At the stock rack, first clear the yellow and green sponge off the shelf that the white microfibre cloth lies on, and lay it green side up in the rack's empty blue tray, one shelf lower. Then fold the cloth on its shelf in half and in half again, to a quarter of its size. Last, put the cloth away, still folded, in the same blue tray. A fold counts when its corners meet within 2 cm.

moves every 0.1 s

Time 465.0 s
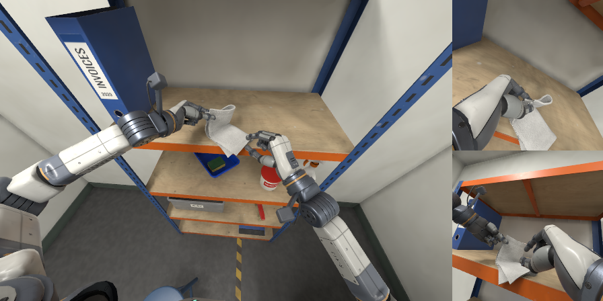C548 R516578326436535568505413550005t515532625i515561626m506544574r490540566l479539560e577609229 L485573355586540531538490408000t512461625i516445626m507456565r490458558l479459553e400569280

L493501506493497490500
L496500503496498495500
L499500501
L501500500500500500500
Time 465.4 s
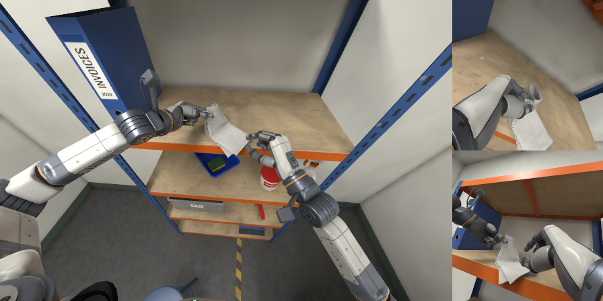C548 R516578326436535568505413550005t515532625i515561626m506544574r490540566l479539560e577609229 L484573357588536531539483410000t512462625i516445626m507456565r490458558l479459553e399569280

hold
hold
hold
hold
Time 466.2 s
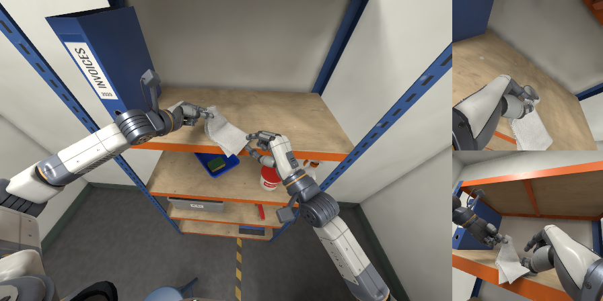C548 R516578326436535568505413550005t515532625i515561626m506544574r490540566l479539560e577609229 L484573357588536531539483409000t512462625i516445626m507456565r490458558l479459553e399569280

hold
hold
hold
hold
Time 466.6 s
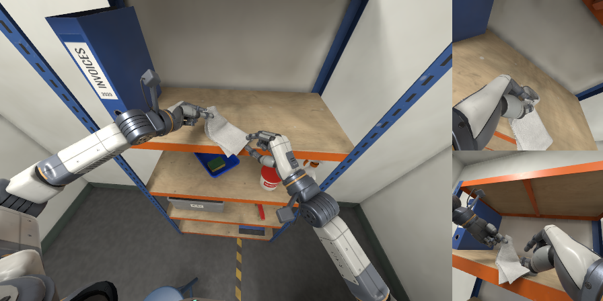C548 R516578326436535568505413550005t515532625i515561626m506544574r490540566l479539560e577609229 L484573357588536531539483409000t512462625i516445626m507456565r490458558l479459553e399569280

hold
hold
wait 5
L496502505494500497500
L492504509487500495500
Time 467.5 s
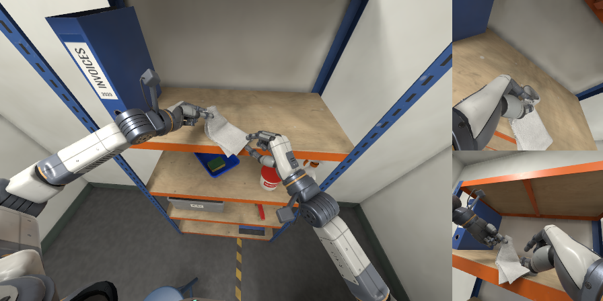C548 R516578326436535568505413550005t515532625i515561626m506544574r490540566l479539560e577609230 L483573357589535530539479410000t512462625i516445626m507456565r490458558l479459553e399569280

L490505511484500494500
L489505512484501493500
L489506512484501493500
L489508512484500493500
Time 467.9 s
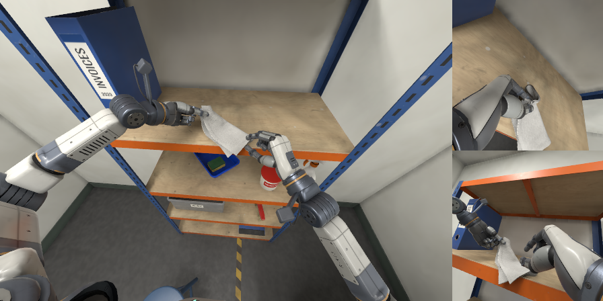C548 R516578326436535568505413550005t515532625i515561626m506544574r490540566l479539560e577609229 L479575362592532521535455418000t512462625i516445626m507456565r490458558l479459553e400566282

L489511513484500494500
L489512513484500494500
L490511512486500494500
L492511509488500495500
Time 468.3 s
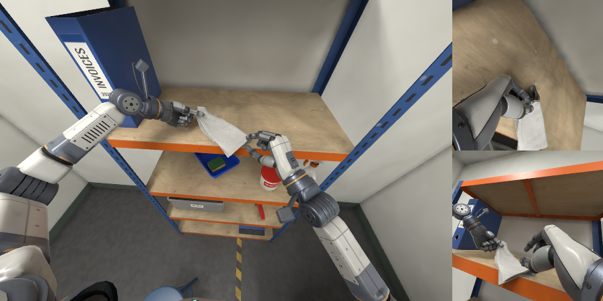C548 R516578326436535568505413550005t515532625i515561626m506544574r490540566l479539560e577609229 L474580367595527514529434431000t512462625i516445626m507456565r490458558l479459553e403567285

L495506505493500497500
hold
L500500500
hold
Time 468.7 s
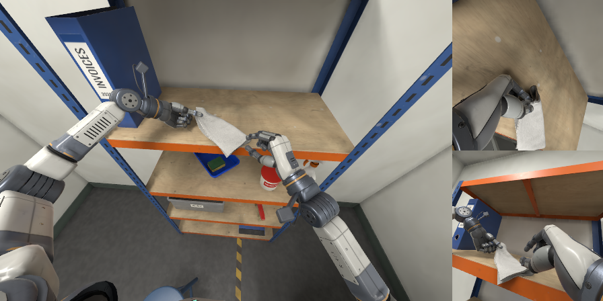C548 R516578326436535568505413550005t515532625i515561626m506544574r490540566l479539560e577609229 L473581368596525513527429435000t512462625i516445626m507456565r490458558l479459553e405567286

hold
hold
L494497500501500501500
L490493499502500501500
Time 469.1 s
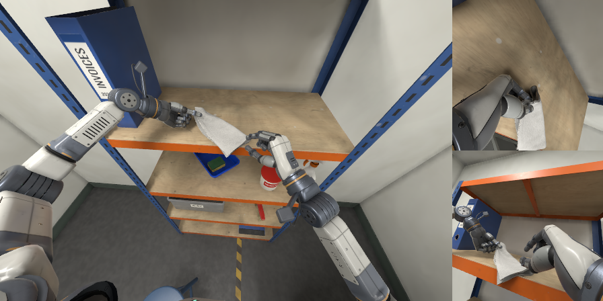C548 R516578326436535568505413550005t515532625i515561626m506544574r490540566l479539560e577609229 L472581368596526513528430434000t512462625i516445626m507456565r490458558l479459553e404567286

L494489495507500503500e491493492
L501488491512500505500e489493489
L505488489514500506500
L506489488514500506500
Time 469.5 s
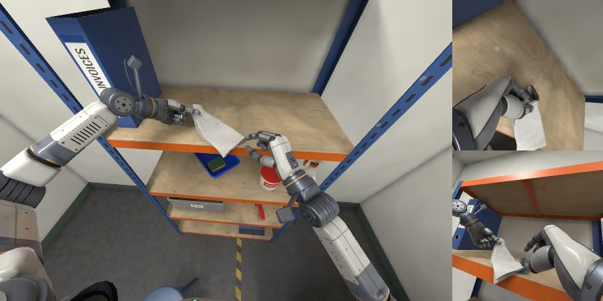C548 R516579326436535568505413550005t515532625i515561626m506544574r490540566l479539560e577609229 L472576365594531518533445424000t512462625i516445626m507456565r490458558l479459553e400565282

L507490487515500506500
L508491487516500506500
L509492486516500506500
L510493486515500506500
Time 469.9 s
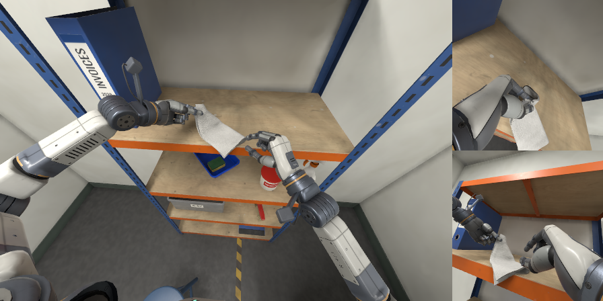C548 R516579326436535568505413550005t515532625i515561626m506544574r490540566l479539560e577609229 L475572359590534525537467413000t512462625i516445626m507456565r490458558l479459553e397564278

L509494488514500506500
L507494490512500505500
L504496494507500503500
hold
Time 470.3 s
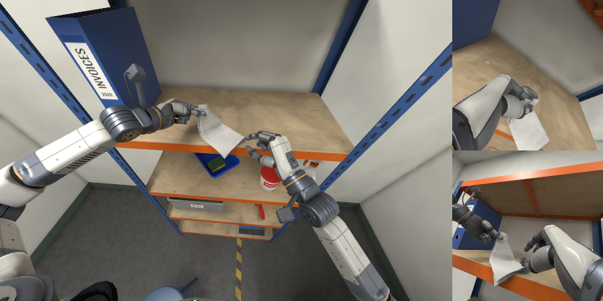C548 R516579326436535568505413550005t515532625i515561626m506544574r490540566l479539560e577609229 L478570356588536530538482409000t513462625i516445626m507456565r490458558l479459553e396565276

hold
hold
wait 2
L503499496505500504500
L506499492510501509500
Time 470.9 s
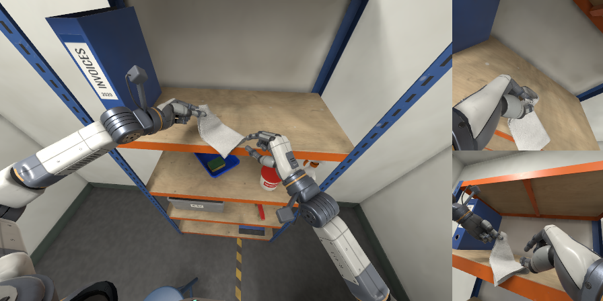C548 R516579326436535568505413550005t515532625i515561626m506544574r490540566l479539560e577609229 L479570355587538532539488409000t513462625i516445626m507456565r490458558l479459553e396565275

L508499489512501512500
L508499488513501513500
L508499488513501513500
L508500489513501513500
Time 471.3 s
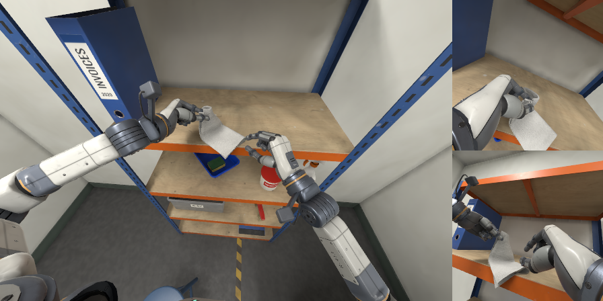C548 R516579326436535568505413550005t515532625i515561626m506544574r490540566l479539560e577609229 L481570351580546538537510408000t513462625i516445626m507456565r490458558l479459553e396567276

L508500489513501513500
L507501489513502513500e501503500
L507502490513502513500e501502501
L507502490513501513500e503504502
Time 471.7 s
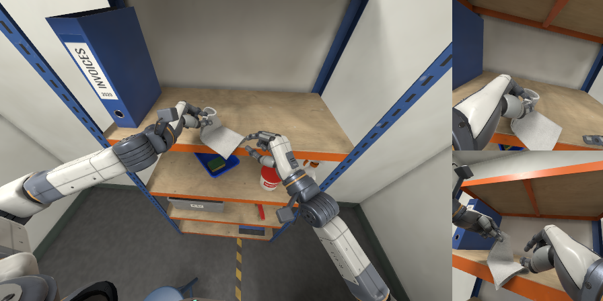C548 R516579326436535568505413550005t515532625i515561626m506544574r490540566l479539560e577609229 L485571346570554547530538412000t514462625i516445626m507456565r490458558l479459553e397568276

L508503490513501512500e504507502
L509505490513501512500
L508506490513501513500
L508505490513502512500
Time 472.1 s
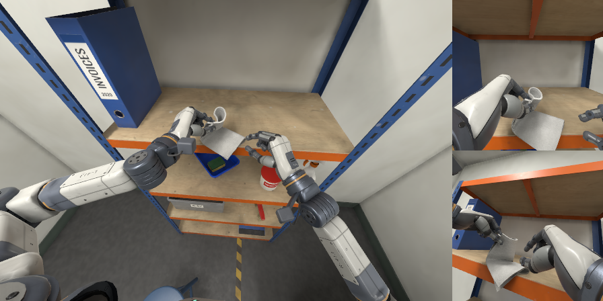C548 R516579326436535568505413550005t515532625i515561626m506544574r490540566l479539560e577609229 L488573342560556557519559422000t514462625i516445626m507456565r490458558l479459553e399572277

L508506490513502512500
L508507491513501513500
L507508491513501513500
L506509492513501512500
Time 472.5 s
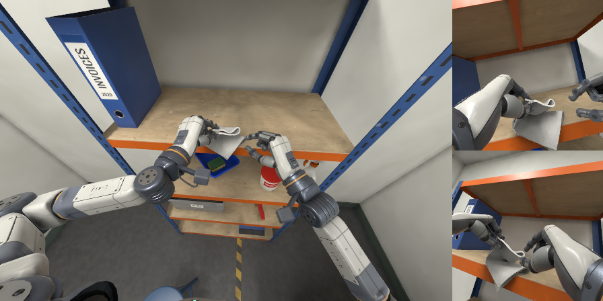C548 R516579326436535568505413550005t515532625i515561626m506544574r490540566l479539560e577609229 L490576338551555567504576435000t514462625i516445626m507456565r490458558l479459553e400576276

L506508494511501511500
L505507495509501509500
L503504497506501506500
L501502499502500502500
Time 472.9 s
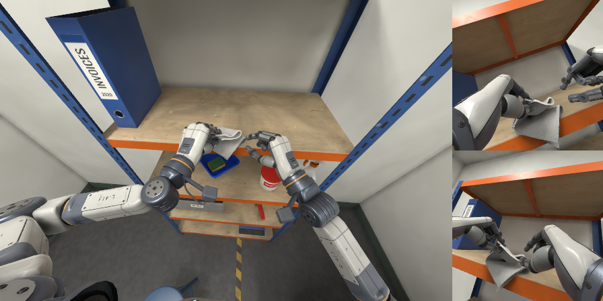C548 R516579326436535568505413550005t515532625i515561626m506544574r490540566l479539560e577609229 L492579336546552572494582444000t514462625i516445626m507456565r490458558l479459553e402579276

hold
hold
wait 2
L503503497505498501500e505506502
L507507495511497502500
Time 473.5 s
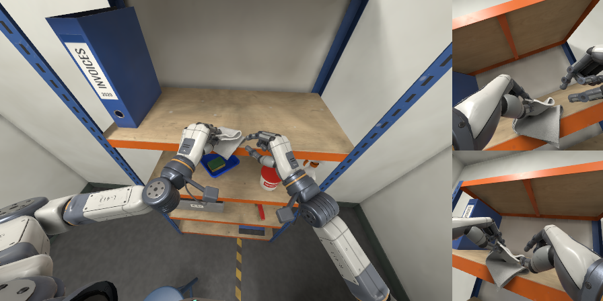C548 R516579326436535568505413550005t515532625i515561626m506544574r490540566l479539560e577609229 L492579336544551574495584446000t514462625i516445627m507456565r490458558l479459553e403580276

L509510495513496503500i502513496
L508511495513496503500i502512496
L507513496512496502500
L506515496512496502500
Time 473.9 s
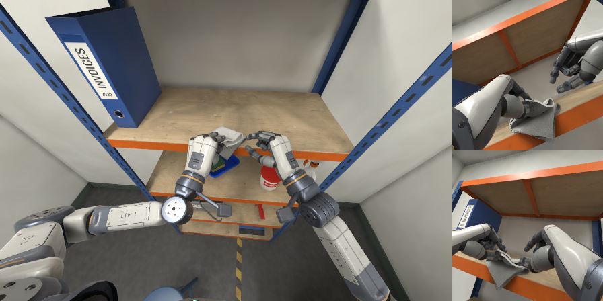C548 R516579326436535568505413550005t515532625i515561626m506544574r490540566l479539560e577609229 L496583334538537585494592462000t514462625i516445627m507456565r490458558l479459553e408589275

L504515497513496502500
L503514498512496503500
L502508499507498502500
L501503499
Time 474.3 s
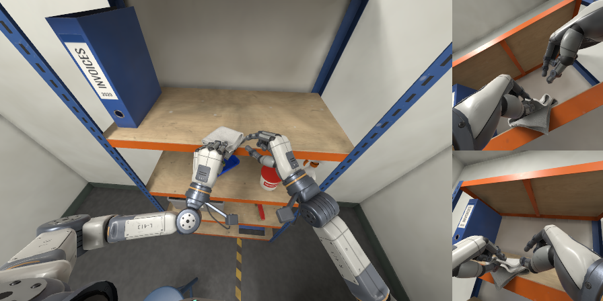C548 R516579326436535568505413550005t515532625i515561626m506544574r490540566l479539560e577609229 L497588333533525591492597477000t514461625i516444627m507456565r490458558l479459553e412594273

hold
L500500500500500500500
hold
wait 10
R500497504500495496500t500506500i501493500
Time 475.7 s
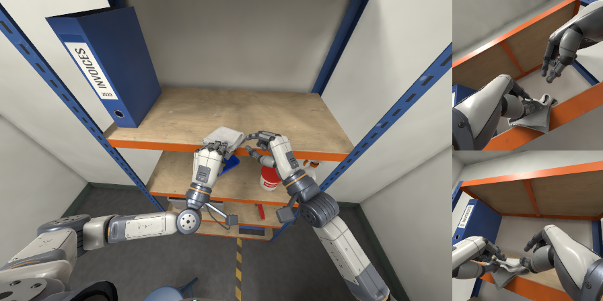C548 R516579327435536567504413550005t515533625i515561626m506544574r490540566l479539560e577609229 L497588333533524591492597477000t514461625i516444627m507456565r490458558l479459553e412594273

R499494508501490491500
R499493511502488488500t500506500i501492500 L501501501
R498494511501488488500t500506500i501494499
R498494510501489490500
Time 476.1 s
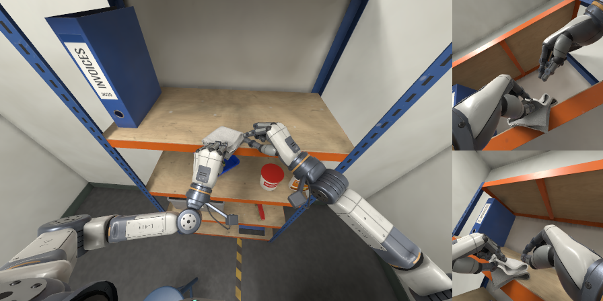C548 R515576331431546556481414547000t515540625i517553626m506544574r490540566l479539560e595594243 L497589333533524591492597477000t514461625i516444627m507456565r490458558l479459553e412595273

R498496508501491491500t500506498i501493498m500500499l500500499
R498497507501492492500m500500497r500500497l500500498 L501500500
R498497507500493492500l500500497
R498497507499494492500m500500497r500500497
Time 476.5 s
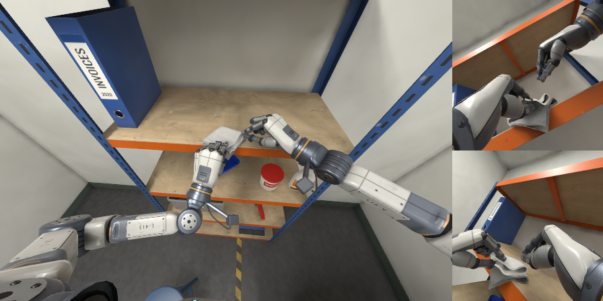C548 R514575334431554549466417544000t515540625i517551625m506544571r491540563l479539557e604574254 L497589333533524591492597477000t514461625i516444627m507456565r490458558l479459553e412595273

R496497507498495491500m500500497r499501498l500501498
R493498509496497489500r499501498
R489499511493500487500l500501499
R486500512491503485500t500505498i501496498m500500499e489468526 L501500500
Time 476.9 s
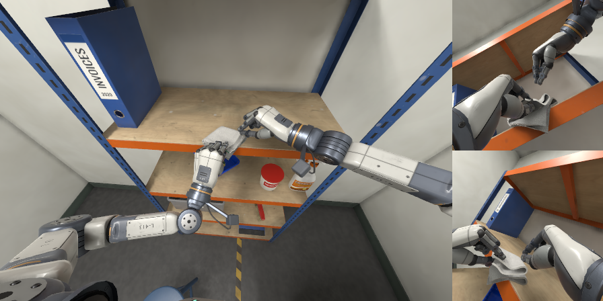C548 R511576338440568542451428549000t515540625i517551625m506544569r490541561l478540556e604558263 L497589333533524591492597477000t514461625i516444627m507456565r490458558l479459553e412595273

R484501513491503484500
R484502513491503484500
R484503512491503484500i501496499e476463527 L500501500
R484503512491504484500t500504499e474463524
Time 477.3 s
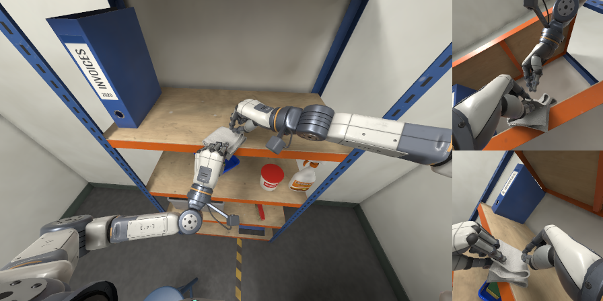C548 R505578343460586533439449561000t515540624i517552626m506544568r490541561l478540555e596542275 L498589333533524591492597477000t514461625i516444627m507456565r490458558l479459553e413595273

R485503512491504484500e469466523
R486505511492503487500 L501499500
R488511510495502492500
R492515508498501496500
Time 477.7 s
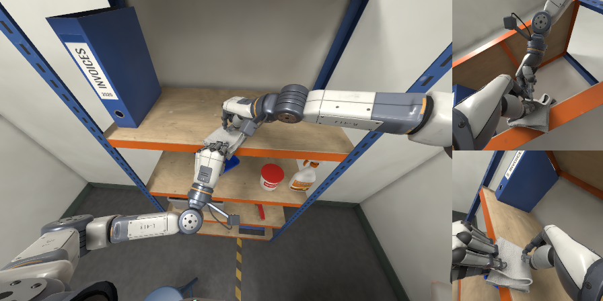C548 R500582347475594525435465568000t515540624i517551626m506544568r490541561l478540555e585533284 L498589333533524591492597477000t514461625i516444627m507456565r490458558l479459553e413595273

R495516506 L501501500
R497515504t500504498
R498513502
R499509501t501506498i501494498
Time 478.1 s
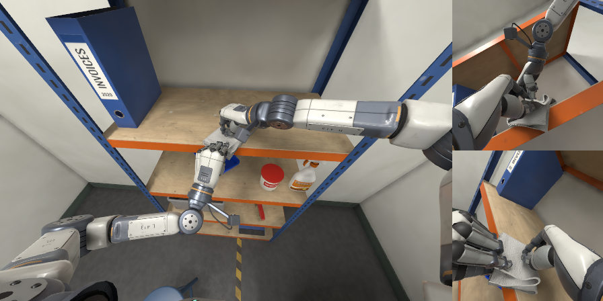C548 R499588349476594524435466568000t515540624i517551626m506544568r490541561l478540555e583536286 L498589333533524591492597477000t514461625i516444627m507456565r490458558l479459553e413595273

Rt501512496i502488495m500500499r500500499l501500499
Rt501515495i502485494m500500497r500501497l500501498
hold
Rm500500497r500501497l500501498 L500500501
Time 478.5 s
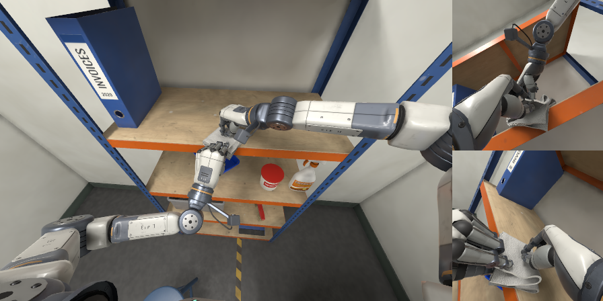C548 R499588349476594525435466568000t515542624i521550625m506544565r490542558l478541553e583537287 L498589333533524591492597477000t514461625i516444627m507456565r490458558l479459553e413595273

Rt502514495m500501498l500501498
Ri499486494m500501498r500501498
Rl500500499
R500501500
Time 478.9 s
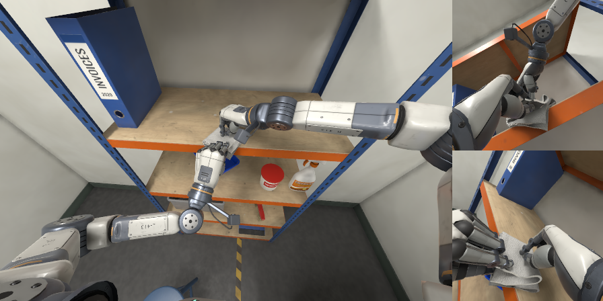C548 R499588349476594525435466568000t513547622i524545624m506545563r490543556l478542552e583537287 L498589333533524591492597477000t514461625i516444627m507456565r490458558l479459553e413595273

R500502500i495490495
R500502501t504509497l501500499 L500500501
R501501504i497491496 L501500503
R501500506t507508498 L501500505
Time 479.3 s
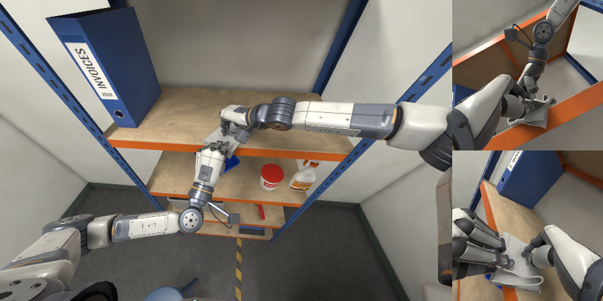C548 R499589350476594525435466568000t509549621i520545624m506545563r490543556l478542551e583537287 L498589334533524591492597477000t514461625i516444627m507456565r490458558l479459553e413595274

R501499507 L501500506
R500500506t507509497i500490495 L500499506
R500500506 L500499506e501497505
R500500506 L501500506e501497505
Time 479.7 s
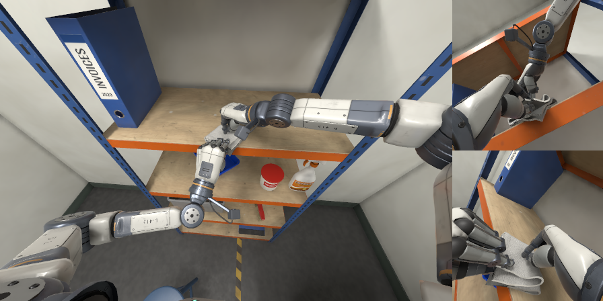C548 R499589352476594525435466568000t507548622i518543623m506545563r490543556l478542551e581537288 L499589337533524591492597477000t514461625i516444627m507456565r490458558l479459553e414595275

R500500506t509510497 L501500506
R501500505 L500500504
hold
L500500500
hold
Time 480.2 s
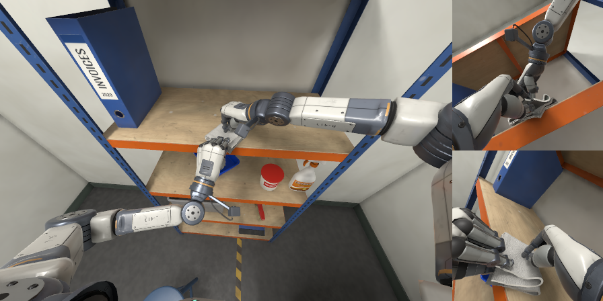C548 R500589354476594525435466568000t507548622i518543623m506545563r490543556l478542551e581536288 L499589338533524591492597477000t514461625i516444627m507456565r490458558l479459553e414594276

hold
L500498500t501491498i501511497m500500501r500500501
L501496501t501498498i500504498m500501504r500502503l501501503
L501495501t501505499i500496499m500501507r500501503l500501503
L501496501t501507499i500494499m500501507r500501507
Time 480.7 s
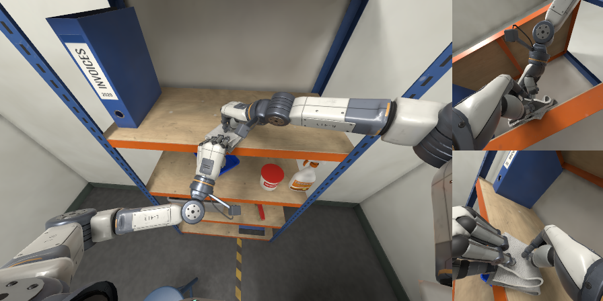C548 R500589354476594525435466568000t507548622i518543623m506545563r490543556l478542551e581536288 L499588339533524591492597477000t514462625i516444626m507456568r490459560l479460554e414594276

Lt501507500i499493499m500500502r500501505l500500502
L500499499m500500502r500501504
L499499496t500501500i499498500l500500502
L497500493
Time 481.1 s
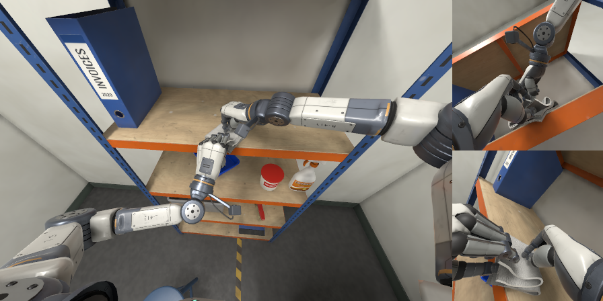C548 R500589354476594525435466568000t507548622i518543623m506545563r490543556l478542551e581536288 L499587338533524591492597477007t515469624i515437625m507457573r490460566l479460557e414594276

L496501490l500500502
L496502487i500501500
L496502486
L496503485
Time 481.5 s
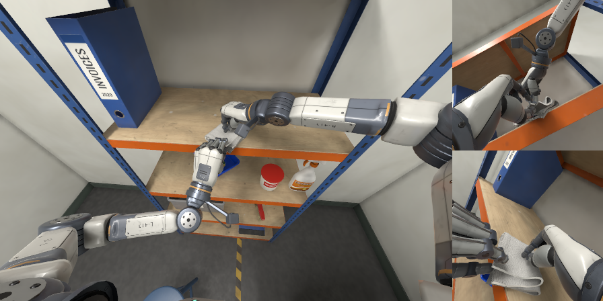C548 R500589354476594525435466568000t507548622i518543623m506545563r490543556l478542551e581536288 L497587333533524591492597477007t515469624i515438625m507457574r490460566l478460559e412594273

L496505486l501501501
R500499500 L496505488
R501492499 L496504492500501500500
R503484497501500501500 L495502496499502500500
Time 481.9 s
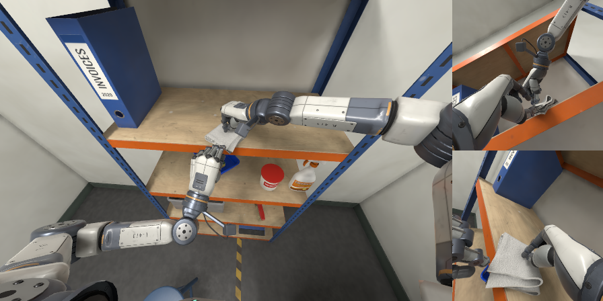C548 R500587354476594525435466568000t507548622i518543623m506545563r490543556l478542551e581536288 L495589328534524591492597477007t515469624i515438625m507457574r490460566l479461560e410594270

R511483491505500506500 L495502499499503500500
R519487484509501511500 L495501500499503500500
R524490479510501515500 L496501499499503501500
R526491478511501516500 L496501499499503501500
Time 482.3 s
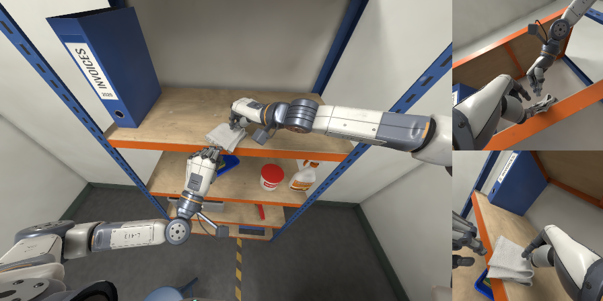C548 R506581348464586535442450564000t507548622i518543623m506545563r490543556l478542551e593542279 L493590327538526589490597476007t515469624i515438625m507457574r490460566l479461560e406591269

R524493479511501515500t508495503i499508503m500499503r500499503l501499503 L494502499
R522495480511502514500m500499506r500498506l501498505 L494501499499502500500
R516498484509502511500i499506502m500499508r500498507l500498506 L496501499499503500500
R510502489507502509500t507496501m500500507r500499505l500499505 L497501500
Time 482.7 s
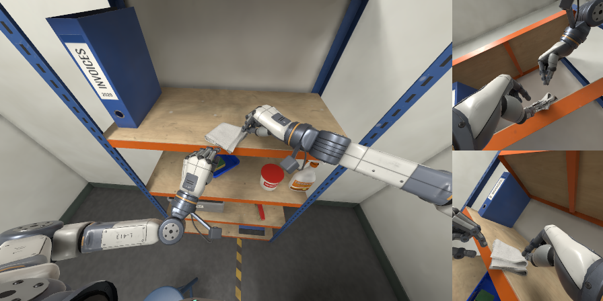C548 R515578340450571549455430556000t508546623i518547624m506544569r490541562l479540556e604560263 L491590327541527587489596475007t515469624i515438625m507457574r490460566l479461560e403588268

R505503492505501508500i500504501r500500503l500499503 L497501500500501500500
R505504493505501507500t507500500i501501501m500500501r500500501 L497501500500501500500
R505504492506502508500t506501500m500500498r500500499l500500499 L497500500500502501500
R506505492506503509500m500500497r500500497l501501498 L497500499499502501500
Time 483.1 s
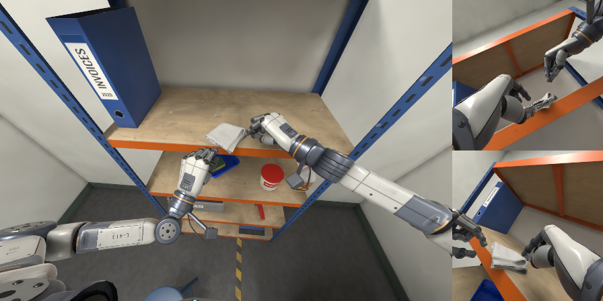C548 R517578336443560556465421550000t508547622i519546624m506544572r490540564l478539558e603575254 L490591327542528586488596475007t515469624i515438625m507457574r490460566l479461560e401586267

R507505492506503508500t505499500i501502501m500500497l501501498 L497500499
R507507491507503510500r500501498l500501498 L497501500500502500500
R507510488509504512500m500500499 L496502500500502500500
R509513486510505514500t504497501i500504501 L495502499499503500500
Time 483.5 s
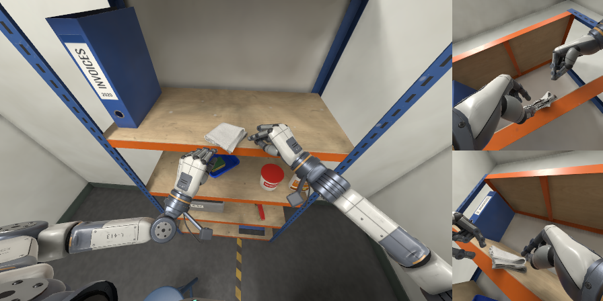C548 R519580332438545565479411541000t509547621i520546624m506544569r490541561l478540555e596593241 L489591326545529585487596475007t515469624i515438625m507457574r490460566l479461560e400584267

R509513486511505515500m500500502r500500501l500499501 L495501498499503500500
R507512487510504513500r500499502l501499502 L495500499499503501500
R505510489508504511500m500500502e482515478 L495501500499503501500
R504507492506503508500t504499501i501505502 L496501500
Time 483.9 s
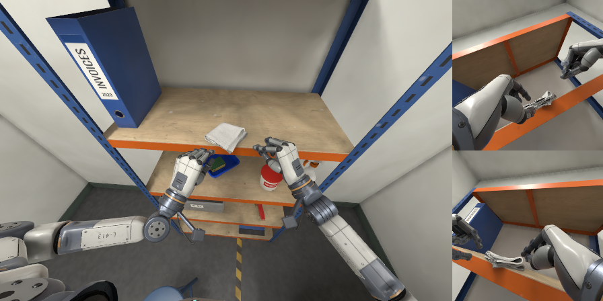C548 R522584327437522574499404528000t509545622i520545623m506544571r490540563l479539557e585604228 L487592326548531582484595474007t515469624i515438625m507457574r490460566l479461560e397581265

Rt503499501
Ri501505502
Rt503497501i501505502
hold
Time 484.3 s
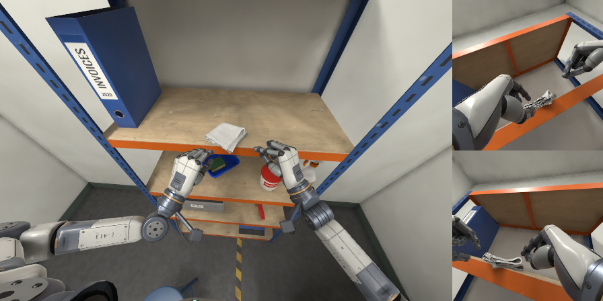C548 R523585326437518575503403526000t509546622i521546624m506544571r490540563l479539557e584605227 L486592326549531582484595474007t515469624i515438625m507457574r490460566l479461560e396580265

Rm500500501
Rt502499500i500502501
Rt502501500i500501500m500500499r500500499l500500499
Ri500499500m500500498r500501498 L500501500500500499500t500506500i500494500
Rm500500497l500501498 L503501500501496495500t500514500i500486500e508510505
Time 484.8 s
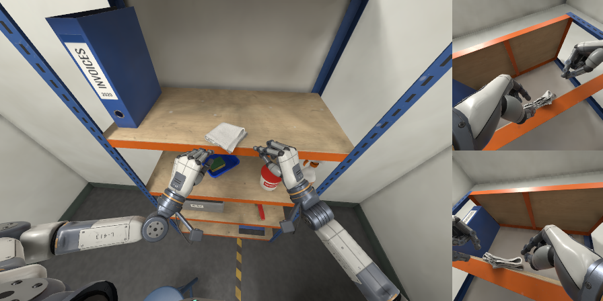C548 R523585326437518575503403526000t510545622i521549625m506544571r490541562l479539557e584605227 L486592326549530582485595474008t515470624i515437625m507457574r490460566l479461560e396580265

L507502499502493491500
Rr500500499 L510503499503491488500
L511504499503489487500
L511503499503489487500
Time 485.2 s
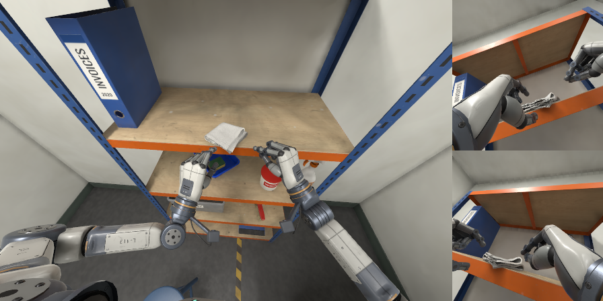C548 R523585326437518575503403526000t510545622i521549625m506544569r490541561l479540555e584605227 L490593325542519589504597477027t515482624i515424625m507457574r490460566l479461560e406592267

L511503499503489486500
L510503500503489486500
L511503500503489487500
L510502502503491489500
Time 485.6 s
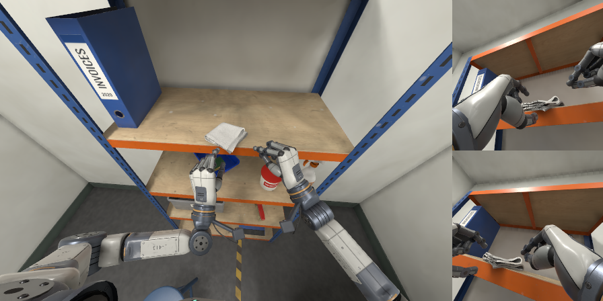C548 R523585326437518575503403526000t510545622i521549625m506544569r490541561l479540555e584605227 L494594325530508595527595484028t515483624i515424625m507457574r490460566l479461560e420604267

L509502504502493491500
Rm500500499 L507502508501496495500
L506501512
L506500514
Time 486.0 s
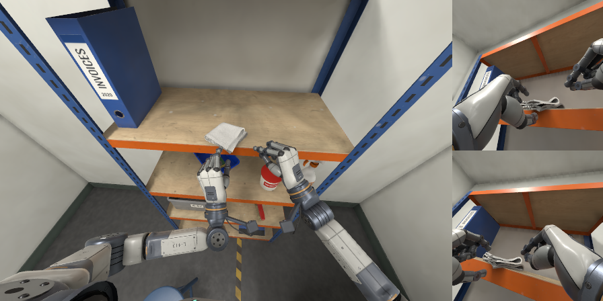C548 R523585326437518575503403526000t510545622i521549625m506544568r490541561l479540555e584605227 L497594329524503597536592488028t515483624i515424625m507457574r490460566l479461560e429608268

L505500513e506498510
L504500511
L503501510
L502500508
